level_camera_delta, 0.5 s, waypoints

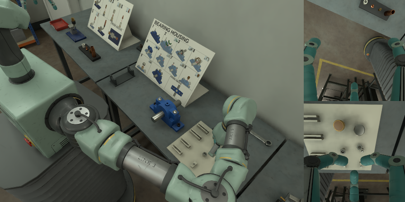R 255 699 377, -1 100 0, 19 0 -98, 29, tips 0 -22 132, 20 11 132, -19 11 132. L -584 467 1064, 0 100 0, 100 0 4, 142, tips 0 82 147, 71 -41 147, -71 -41 147. Base. Camera 792, 0 75 67, 100 0 0

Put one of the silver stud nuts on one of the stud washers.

R508512490500501499501t500500500i500500500m500500500 L499500500 B500500500
